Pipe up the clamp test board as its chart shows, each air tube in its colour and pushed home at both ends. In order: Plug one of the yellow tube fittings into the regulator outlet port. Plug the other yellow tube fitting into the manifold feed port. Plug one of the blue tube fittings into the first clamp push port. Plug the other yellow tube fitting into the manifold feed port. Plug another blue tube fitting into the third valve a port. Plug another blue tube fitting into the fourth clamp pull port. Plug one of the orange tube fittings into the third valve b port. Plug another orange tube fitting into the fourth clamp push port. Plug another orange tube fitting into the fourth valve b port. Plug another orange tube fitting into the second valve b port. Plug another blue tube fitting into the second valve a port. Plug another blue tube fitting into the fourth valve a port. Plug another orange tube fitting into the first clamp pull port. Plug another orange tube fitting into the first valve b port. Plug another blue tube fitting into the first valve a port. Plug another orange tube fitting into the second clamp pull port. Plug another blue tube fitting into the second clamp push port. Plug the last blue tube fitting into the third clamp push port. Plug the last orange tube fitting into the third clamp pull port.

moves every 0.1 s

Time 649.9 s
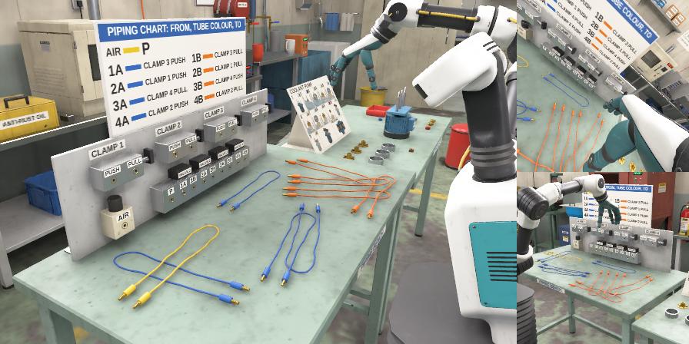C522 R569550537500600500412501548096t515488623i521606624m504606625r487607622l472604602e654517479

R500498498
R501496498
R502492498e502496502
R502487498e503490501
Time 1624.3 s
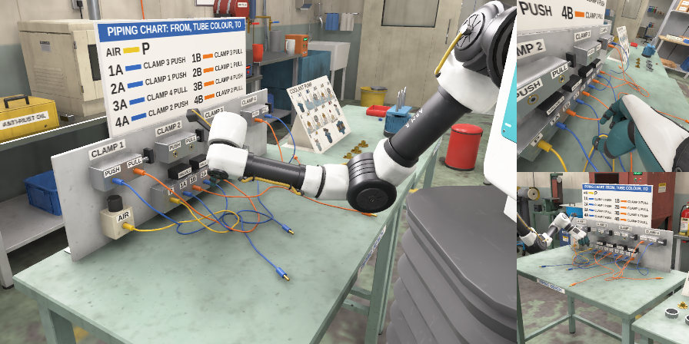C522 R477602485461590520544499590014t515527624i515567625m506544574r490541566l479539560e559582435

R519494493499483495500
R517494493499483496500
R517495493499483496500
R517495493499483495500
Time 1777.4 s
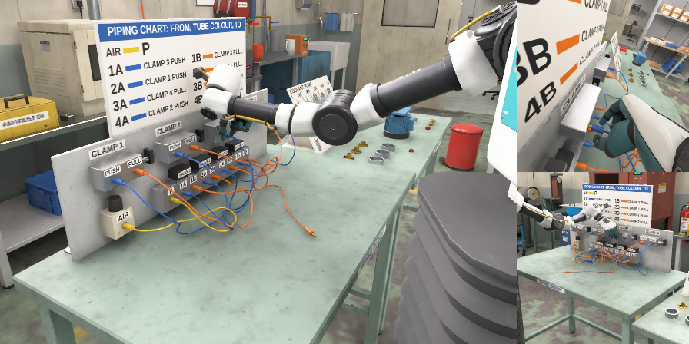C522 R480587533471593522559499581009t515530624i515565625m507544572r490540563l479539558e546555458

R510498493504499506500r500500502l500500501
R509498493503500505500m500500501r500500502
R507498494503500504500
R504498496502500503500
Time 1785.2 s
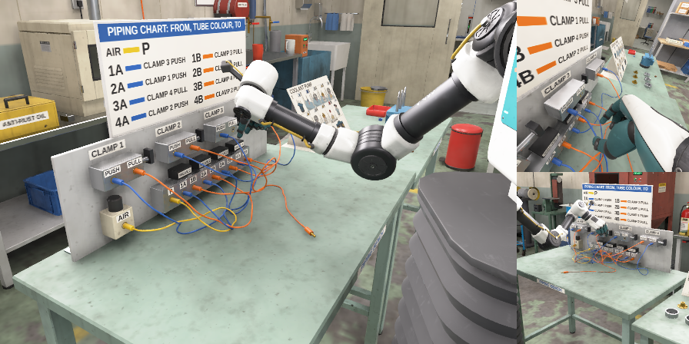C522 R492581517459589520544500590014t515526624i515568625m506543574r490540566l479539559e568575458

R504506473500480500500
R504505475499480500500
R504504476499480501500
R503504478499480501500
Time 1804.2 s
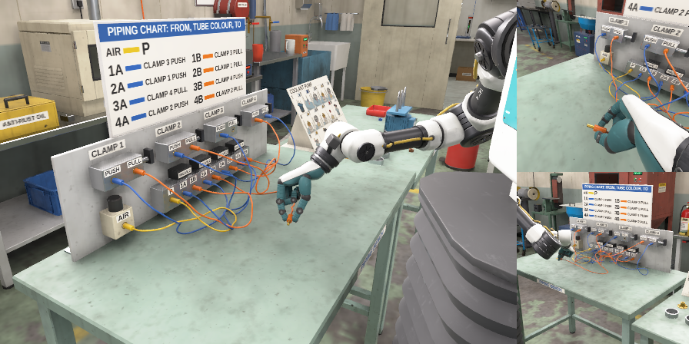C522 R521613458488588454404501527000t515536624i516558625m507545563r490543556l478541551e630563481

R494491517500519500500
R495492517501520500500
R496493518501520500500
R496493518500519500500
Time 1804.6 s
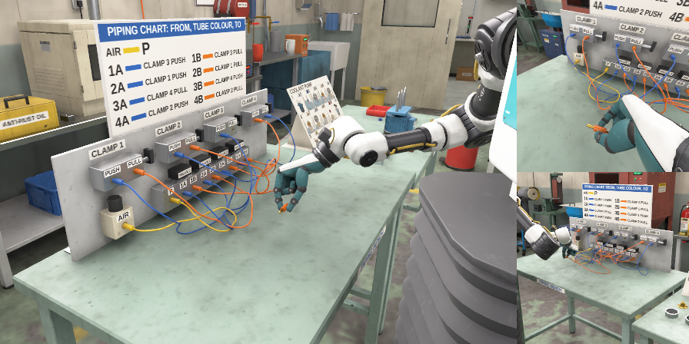C522 R519611465478588459413501549000t515536624i516558625m507545563r490543556l478541551e632563480

R497492519500519500500
R498492519500519500500t502511497i502488496
R498494513501513500500t502512496i502487495
R498497505501506500500t502513496i502486495
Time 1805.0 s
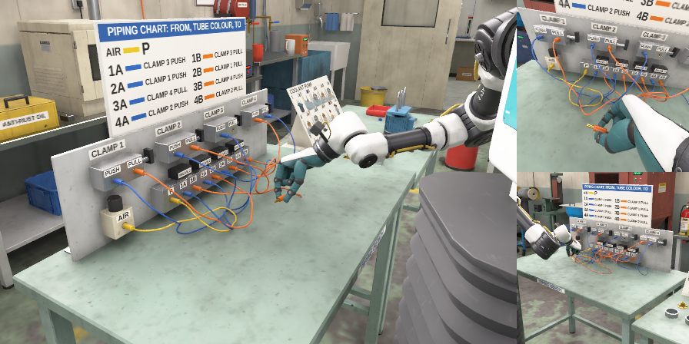C522 R517608473468588466428501569000t515536624i516558625m507545563r490543556l478541551e632563480

R499499499t502510497i502490497
Rt501506498i501495498
Rm500500501
Rr500499501l501500501
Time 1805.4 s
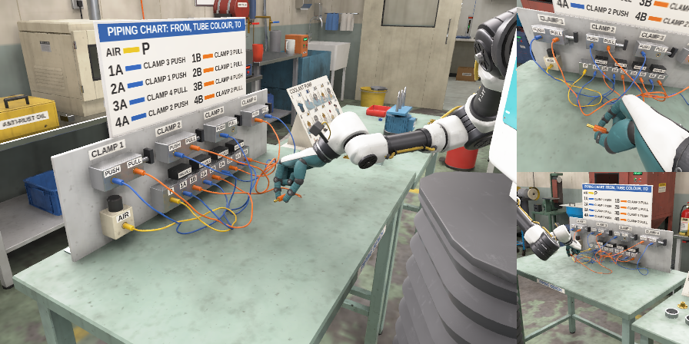C522 R517608473468588466428501570001t515536624i516559625m507545563r490543556l478541551e632564479

Rm500500502
R499500499500500499500
hold
hold
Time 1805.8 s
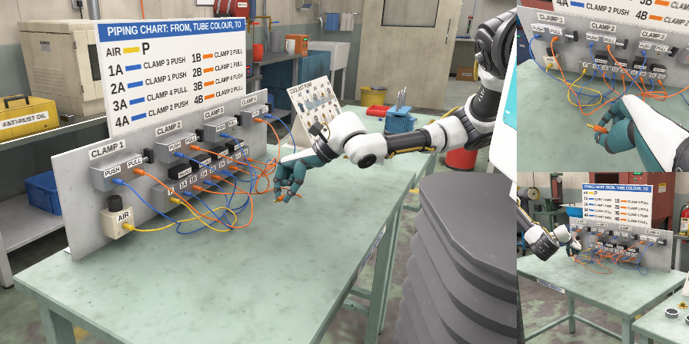C522 R517608473468589466428501570001t515536624i516559625m507545565r490542557l478541552e631564479

R498497506500507500500
R497494514500515500500
R497493518500519500500
R497493518500519500500
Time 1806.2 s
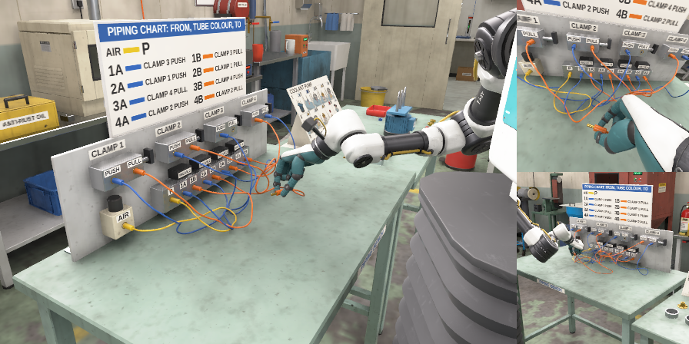C522 R517606479462588473444501583001t515536624i516559625m507545565r490542557l478541552e630566477

R498493518501519500500
R498492518501519500500t501507498i501492498
R498492518500520500500t501505499i501493499
R496492519500520499500
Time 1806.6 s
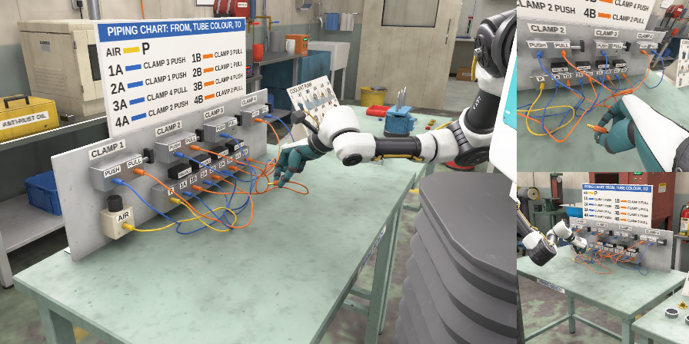C522 R516604488456588484469501595001t515535624i516559626m507545565r490542557l478541552e626572473

R496492520501519499500t501507498i501492497
R496492520501519500500t501510497i501491496m500500499
R497492520501519500500t501508498i501493498m500500498r500501499l500500499
R497491521501519500500t501507498i501495498
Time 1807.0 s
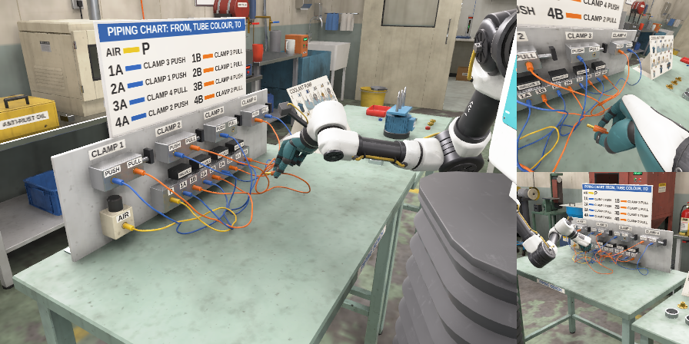C522 R514601497454589497495501600001t515536624i516558625m507545564r490543557l478541552e617578469

R496491522500519499500t501508498i501493498
R495491523500519499500t501506498i501494498m500500501l500500501
R495491524501519500500t501507498i501493498r500499501
R495490525501519500500t501506498i501494498
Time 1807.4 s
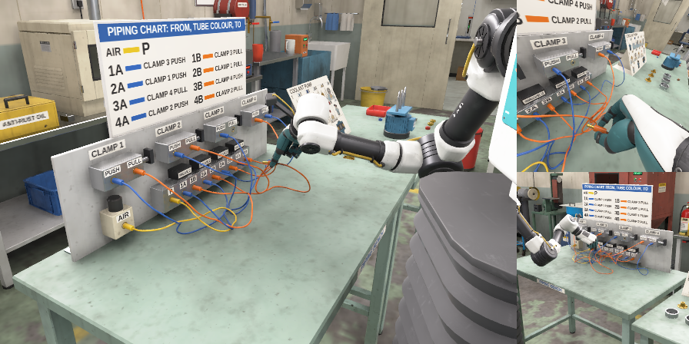C522 R512598508455589510522501597001t515536624i516559625m507545564r490542557l478541552e606581467

R495489526501519500500
R494489527500519500500t501507498i501493498l501500500
R494489528500518500500t501506498i501494498
R494488528501515499500
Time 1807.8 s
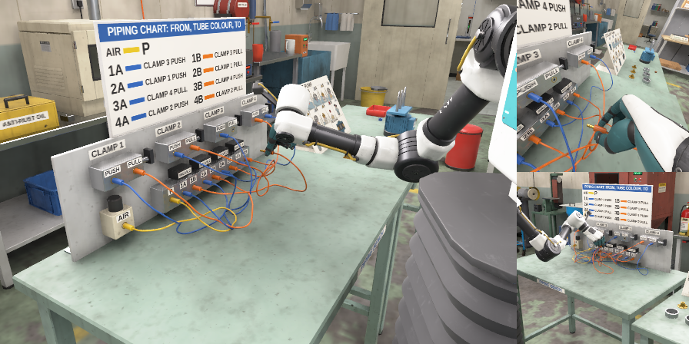C522 R510594518458589519544501590001t515536624i516559625m507545564r490542558l478541552e593579467

R493487529501509499500m499500501
R492487528
R493487527
R494489523t501507498i501493498
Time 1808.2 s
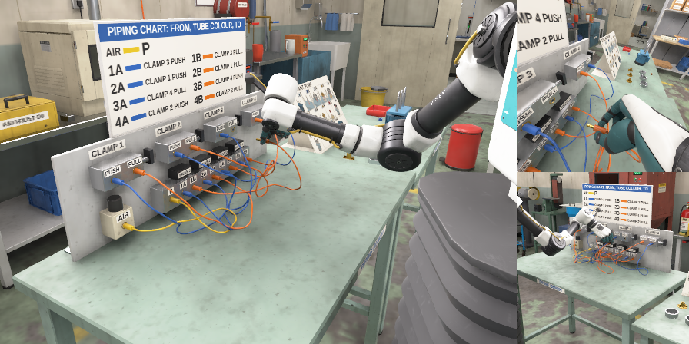C522 R507589532461589523551500586001t515536624i516559625m506545565r490542558l478541552e585574471

R495491517t501506499i501494499
R496493511
R498495505i500494498
R500496501
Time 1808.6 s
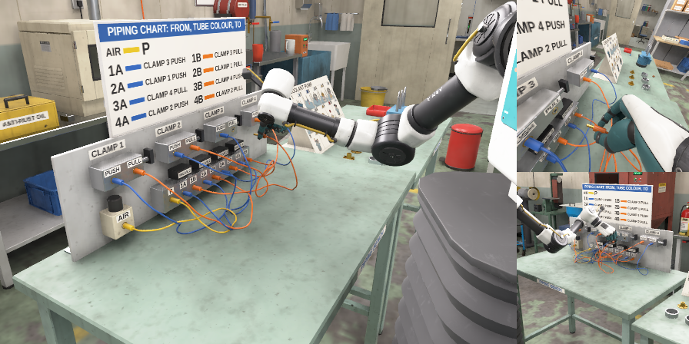C522 R505588536461589523551500586001t515535625i516558625m506545565r490542558l478541552e582571473

hold
hold
R501498499
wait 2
R502497499
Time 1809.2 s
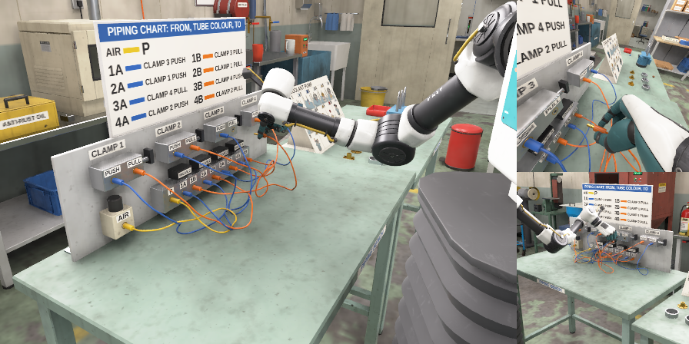C522 R505587536461589523551500586001t515535625i516558625m506545565r490542558l478541552e582571473

hold
hold
hold
R496498502
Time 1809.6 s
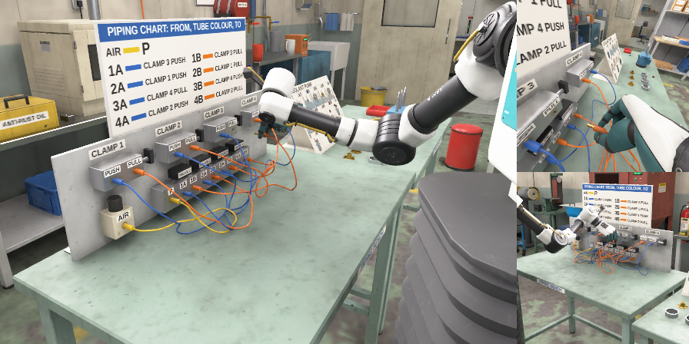C522 R506587537461589523551500586001t515535625i516558625m506545565r490542558l478541552e582571473

R490498505
R485499508
R483499510500499500500
R483499510
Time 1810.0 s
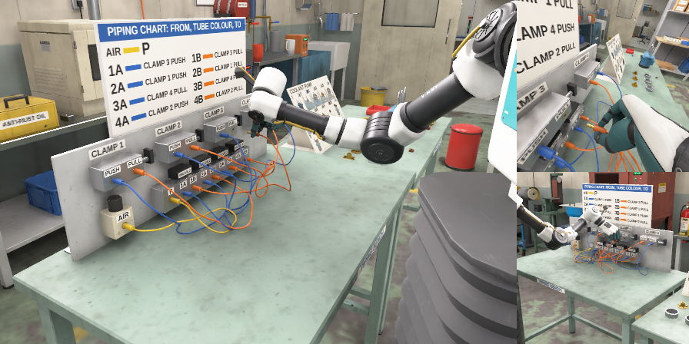C522 R499587541461589522550500586001t515535625i516558625m506545565r490542558l478541552e575569471

R484499510
R487499508t500507498
R490498506500499500500
R493497504
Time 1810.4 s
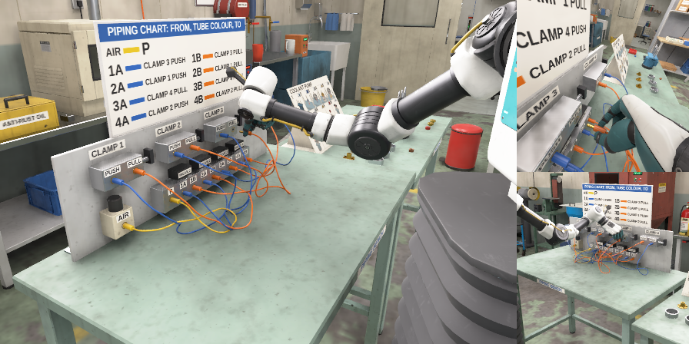C522 R494588544461589522550501587001t515535625i516558625m506545565r490542558l478541552e567566469

R495497502
R498498500
hold
R501498499
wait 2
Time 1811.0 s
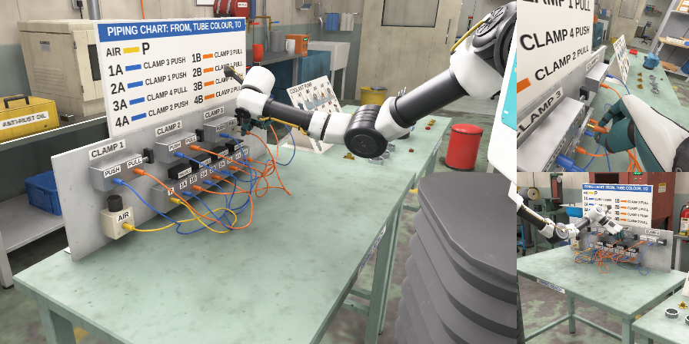C522 R493588545461589522549500587001t515536625i516558625m506545565r490542558l478541552e565565469

R498497500
R494497502
R494497502501501500500
R495497501
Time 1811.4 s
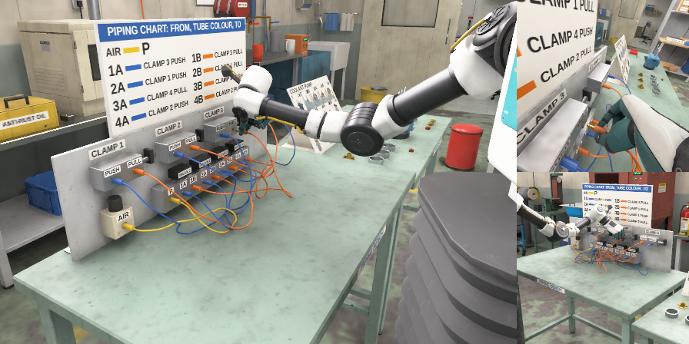C522 R491588546461589522550500587001t515536624i516558625m506545565r490542558l478541552e562563468

hold
R500497500500500501500
hold
hold
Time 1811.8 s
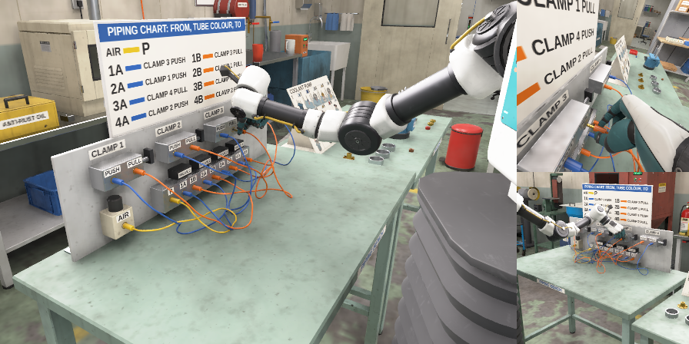C522 R490587546460589523550500586001t515536625i516558625m506545565r490542558l478541552e562563468

hold
hold
R500498500
R499498500
R498498500
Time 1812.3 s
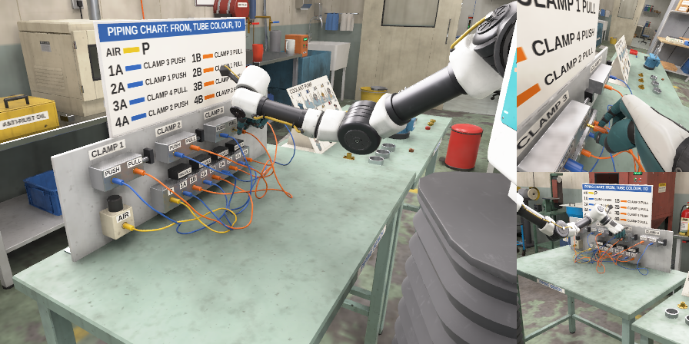C522 R489587547460589523550500586001t515536624i516558625m506545565r490542558l478541552e561562468

R498498500
R498498501
hold
hold
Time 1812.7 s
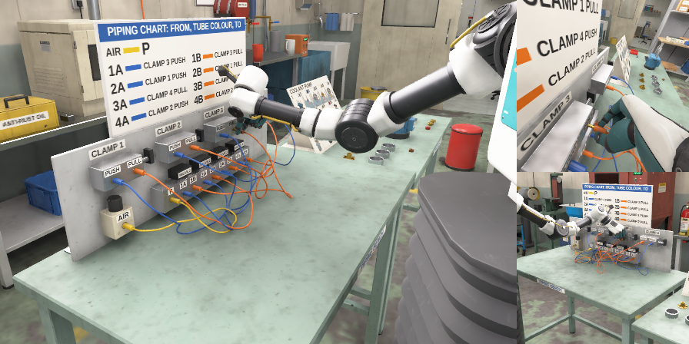C522 R488588547460589523550500587001t515536624i516558625m506545565r490542558l478541552e560561468

hold
hold
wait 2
R502497498
hold
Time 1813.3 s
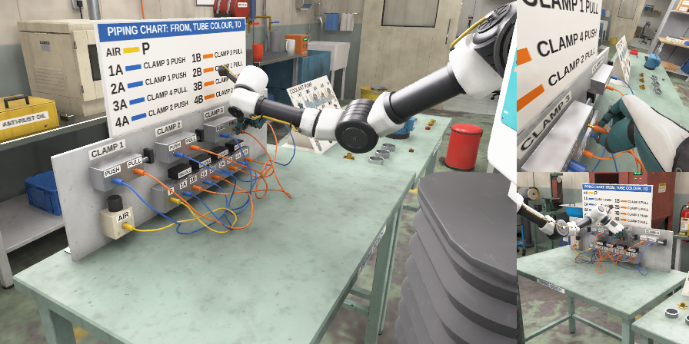C522 R489587547460589523550500586001t515536624i516559625m506545565r490542558l478541552e560561468

hold
hold
R500498500
R498497500
R498497500
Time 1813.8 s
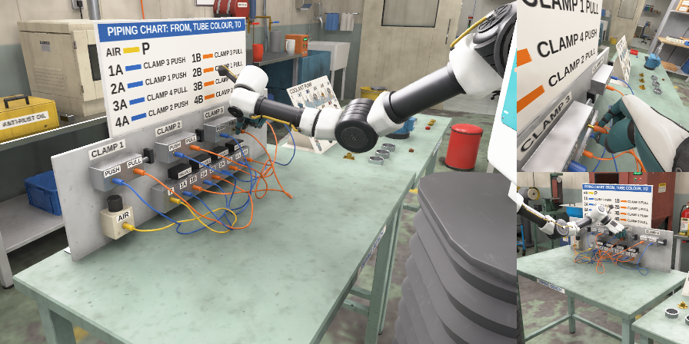C522 R488587547461589523550500586001t514536624i516559625m506545565r490542558l478541552e559561468

hold
R499498499t502507498i501493498
Rt502508497i501492497m500500499
Rt503510497i502490497r500501499
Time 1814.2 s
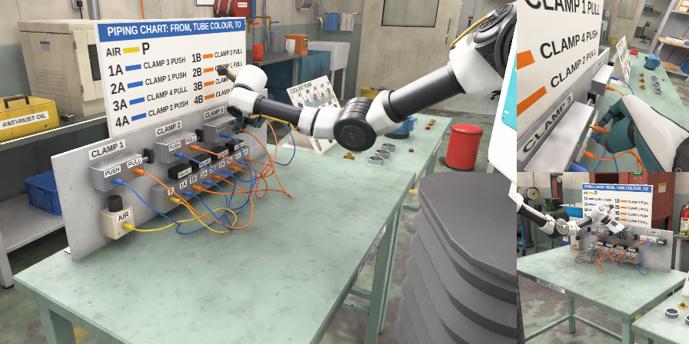C522 R488587548461589523550500586001t514536624i516559625m506545565r490542558l478541552e558560468

Rt503511496i502489496m500500498l500500499
Rt503512496i502488496
Rt502514496i502486495r500500499
R498497499
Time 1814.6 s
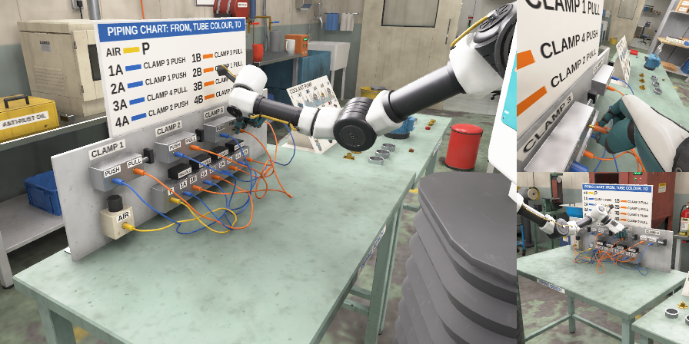C522 R488587548461589523550500586000t514536624i516558625m506545563r490543557l478541551e558560468

hold
R497497499t503513495
R497498500
hold
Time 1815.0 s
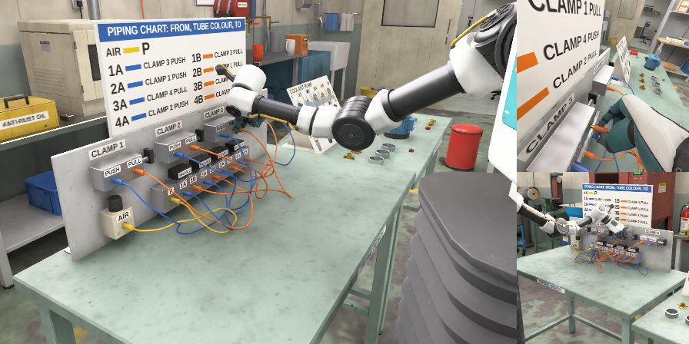C522 R487587548461589523550500586000t514537624i516558625m506545563r490543556l478541551e557560467

hold
hold
R500498498
hold
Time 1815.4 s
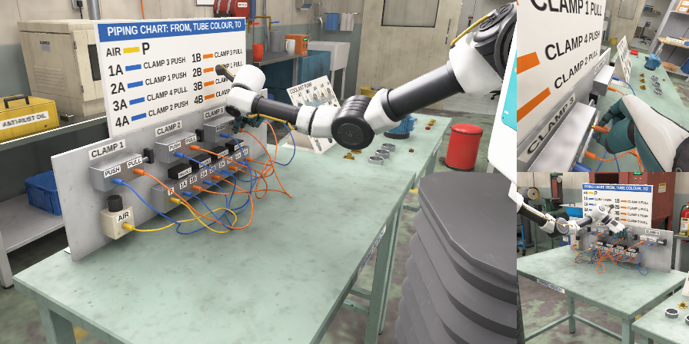C522 R487587548461589523550500586000t514537624i516558625m506545563r490543556l478541551e557559467

R499498498
R497497498
hold
R497497499
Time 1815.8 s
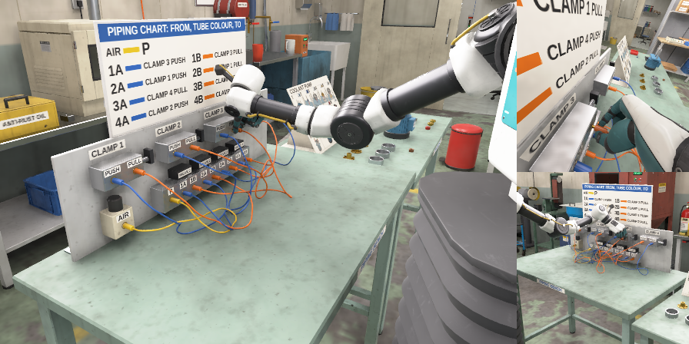C522 R486587548461589523550500586000t514537624i516559625m506545563r490543556l478541551e556559467

hold
hold
hold
Rt502506498i501493498
R498498498t500499500i500499500
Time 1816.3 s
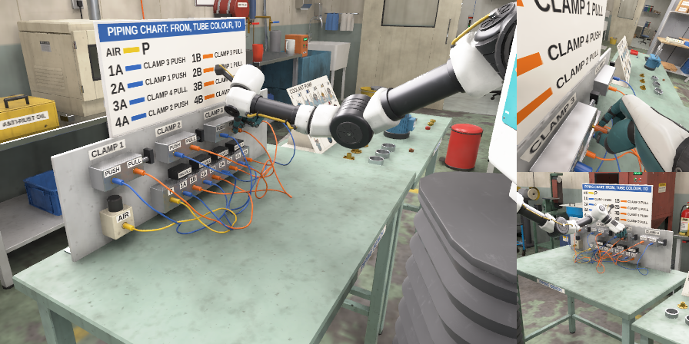C522 R486587548461589523550500586000t514536624i516559625m506545563r490543556l478541551e556559467

R499498498t500498500i500502500
Rt500496500i499504500
Ri500503499
Rt500497500
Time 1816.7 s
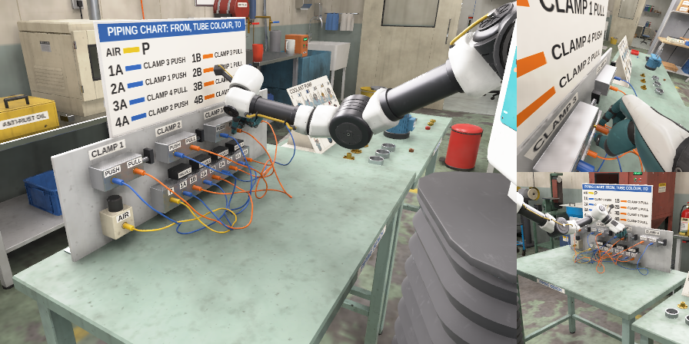C522 R485587548460589523550500587006t514533624i515563625m506545563r490543556l478541551e556559467

hold
hold
Rm500500501
Rt501499500m500498504r500498504l501498503
R503498498500501500500t501498501m500499507r500499504l500498505
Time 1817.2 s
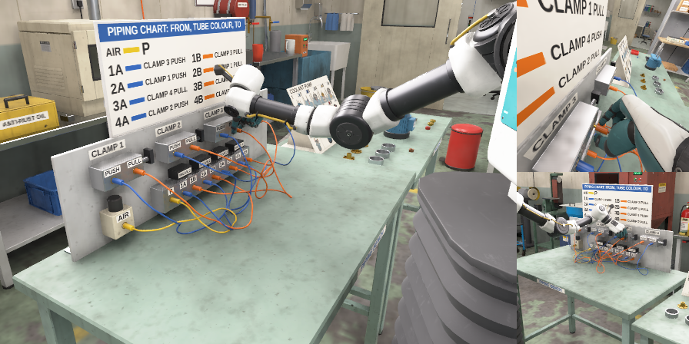C522 R486587548460589523550500586007t514531624i515564625m506543565r490541558l479540553e556559467

R506498495500503500500m500501505r500497504l500499504
R510497493500505500500m500500503r500499505l500500502
R511497493500505500500m500500502r500499505l500500502
R510498494500505500500m500500502
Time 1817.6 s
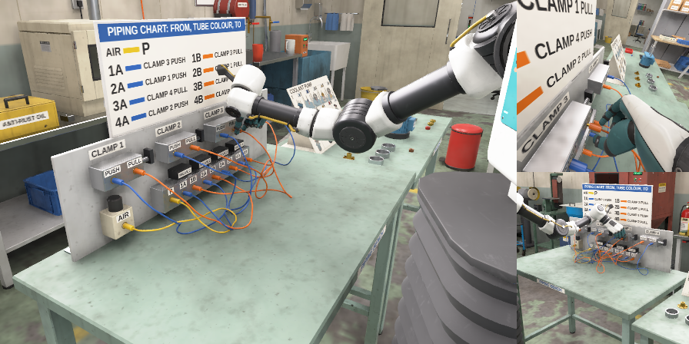C522 R489587546462589525556500583009t515530625i516564625m506543570r490540564l478539557e558561467

R508499495501504500500m500500502
R505499496501503500500m500500502r500500501l501500502
R503499497500501500500m500500502
Rm500500502
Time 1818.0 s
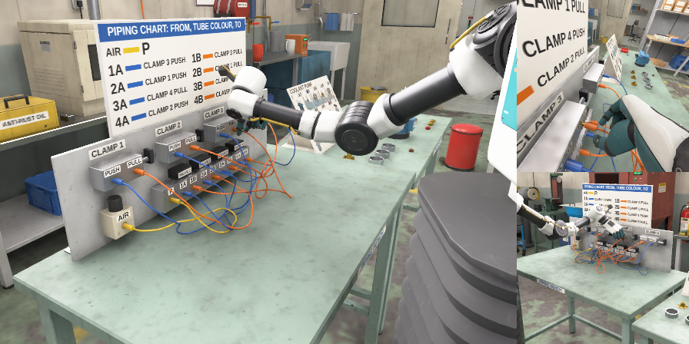C522 R491587545463589527558500581009t515530625i516564625m506543572r490540566l479539559e559562466

Rm500500502l500500501
R501497499
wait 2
R502498499t500506500i500497501
R503498499
Rt500506499i500496500
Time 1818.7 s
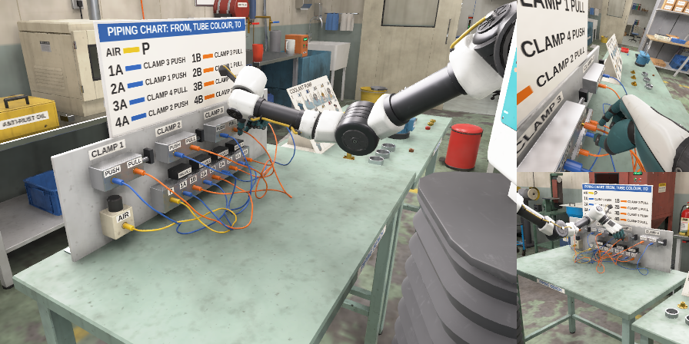C522 R491587545463589527558500581004t515534625i516562626m506543574r490540566l479539559e560563467

Rt500506500i500494500
Rt500505500i500494500
Ri501494500
Rt500505500i501493500
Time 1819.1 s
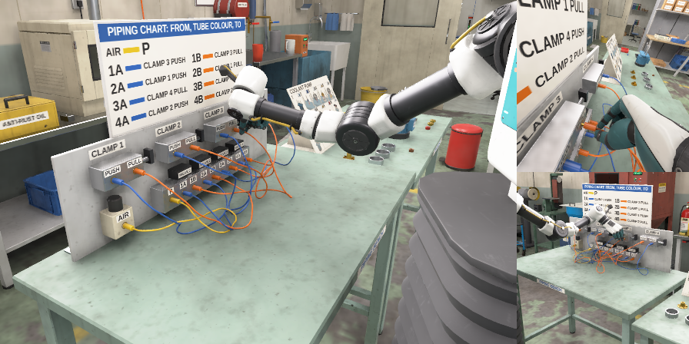C522 R491587545463589527558500581000t515539625i516557626m506543574r490540566l479539559e560563467

Rt500506500i501493499
Rt500507500i501493499
Rt500508499i501492498
Rt501509497i502490497
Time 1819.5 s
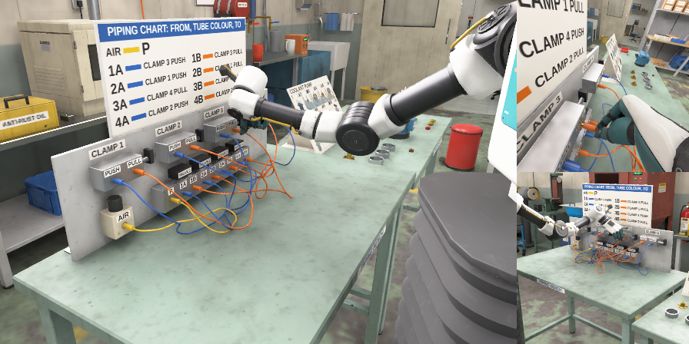C522 R491587545463589527558500581000t515541626i516555627m506543574r490540566l479539559e560563467

Rt502521492i504477491m500500498r500501498l500500498
Rt503531486i506468484m500500497r500500497
R500498499t503534485i506466483m500500497l501500497
R499498500m500500497r500500497
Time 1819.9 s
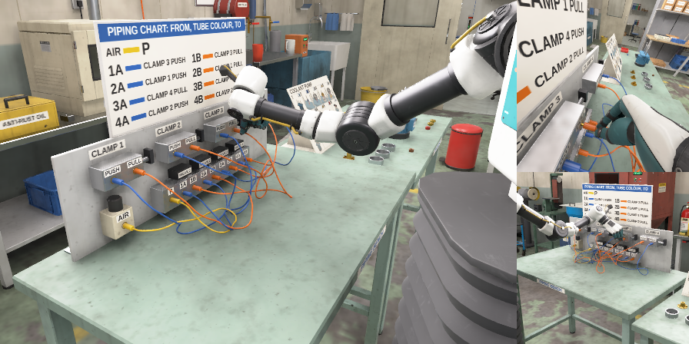C522 R491587545463589527558500581000t515541626i517554626m506543571r490540563l479539557e560563467

R497498500m500500497r500500497l501501498
R496498500m500500497r500500497l500500498
R496498501t504533485m500500497r500500497l500500498
R495499501m500500497l500500498
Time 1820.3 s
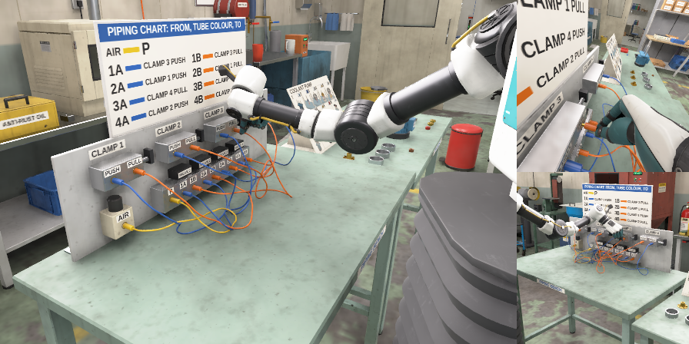C522 R491587545463589527559500581000t515542626i516554626m506543568r491540560l479540554e558562466

R495499502m500500497r500501497l500501498
R494499502m500500497l500501498
R493499502m500501498l500501498
R492498502m500501498r499501499
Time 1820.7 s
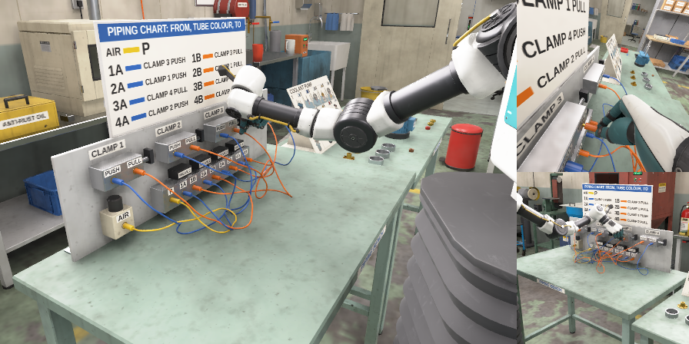C522 R491587546464589527559500581000t514542626i516554626m506544564r491541557l479541552e557561466

R491498503l500501499
R490499503m500501499r499501499
R491499502r500502499
R491499502
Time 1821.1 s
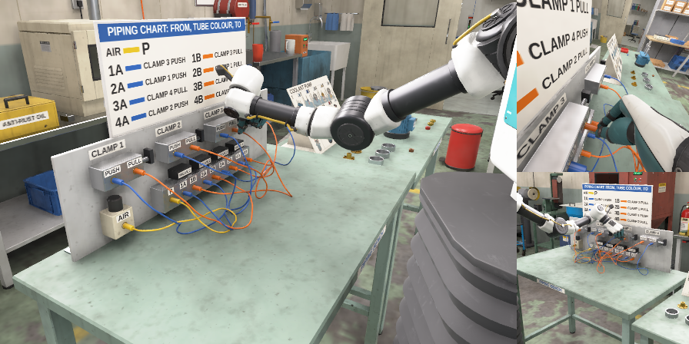C522 R489587546464589527559500581000t514542626i516554626m506545563r490542556l478542551e556559466

hold
R491499502
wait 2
R491499502
hold
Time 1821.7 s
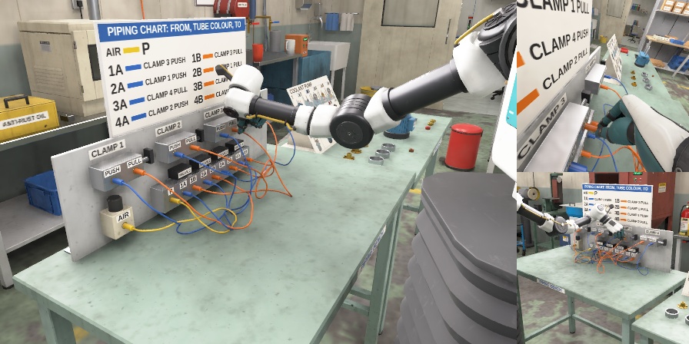C522 R489587546464589526559500581000t514542626i516554626m506545563r490543556l478542551e555559466

R490499503
R489499503
hold
Rt504527489i505471487
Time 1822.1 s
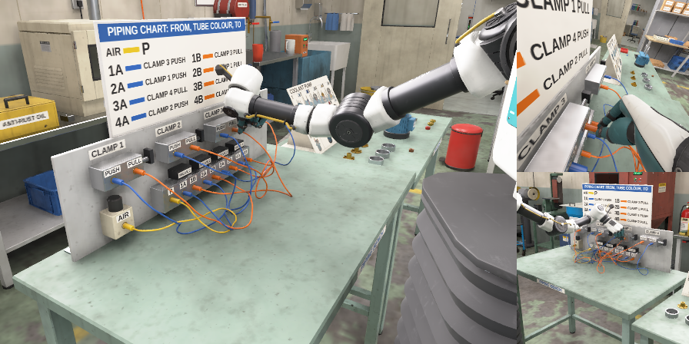C522 R489587546464590526559500581000t513542626i516554626m506545563r490543556l478542551e554558466

Rt503522492i504477491m500499501r500500501l500500501
Rt503516495i503482494m500499503r500499502l501499502
Rt503511497i502487496m500499504r500499503l501499503
R491500501m500499505r500499504l501499503
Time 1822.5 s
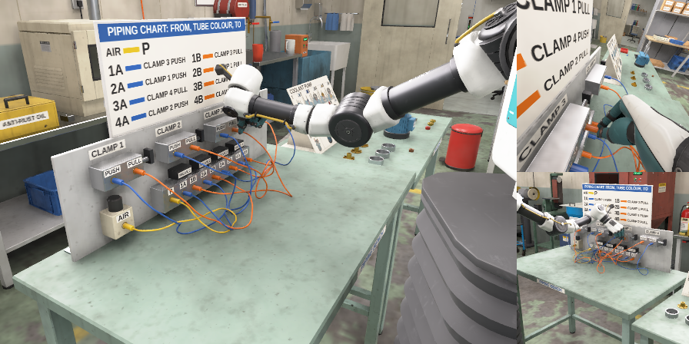C522 R489587547464590527559500581000t511542625i516555626m506544566r490542558l479541553e554558466

R493500500
R495500499m500500503r500499502l500499502
R496500498r500499502
R498500498
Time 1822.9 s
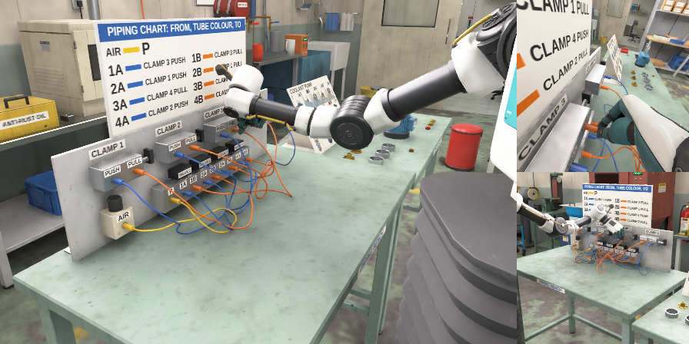C522 R489587547463589527559500581000t511542625i516555626m506544569r490541562l479540556e555559466

R499500497m500500501
R500500497
R501500497
R502500497
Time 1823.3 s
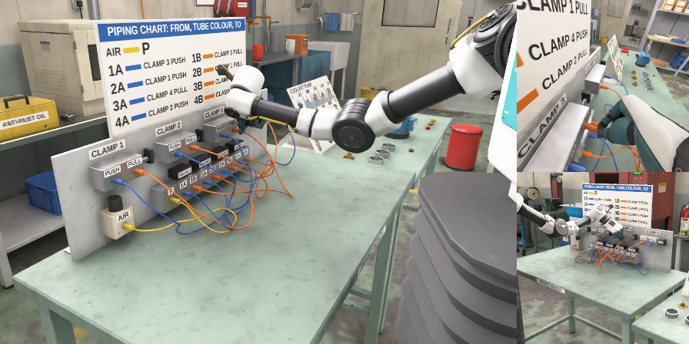C522 R489587546463589527558500581000t511542625i516555626m506544570r490541562l479540556e557561466

R503500497t505513496i503485495
R503500497t505514495i503484494m500500499r500500499
R503500497t505515495i503483494
Rt504516494i502482493l500500499
